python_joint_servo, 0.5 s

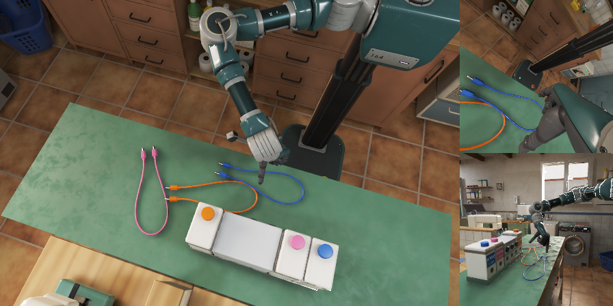R joints 89 62 -105 104 -75 79 45, 452 -235 1017, 37 12 -92, -92 18 -34, 72, tips 15 -12 123, 15 106 124, 6 44 74, -10 40 66, -21 39 60. Torso joints 829. Base. Camera 815 -252 1945, -37 -11 -92, -30 96 0
arm.servo_j([1.556, 1.079, -1.831, 1.822, -1.311, 1.375, 0.778])
arm.gripper.move(0.072)
arm.move_thumb(0.015, -0.012, 0.123)
arm.move_index(0.015, 0.106, 0.124)
arm.move_middle(0.006, 0.044, 0.074)
arm.move_ring(-0.010, 0.040, 0.066)
arm.move_little(-0.021, 0.039, 0.060)
torso.move(0.829)
base.move(0.000, 0.000, 0.000)

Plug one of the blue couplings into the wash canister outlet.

arm.servo_j([1.595, 0.954, -2.074, 1.749, -1.574, 1.675, 0.893])
arm.move_middle(0.006, 0.043, 0.075)
arm.move_little(-0.020, 0.038, 0.060)
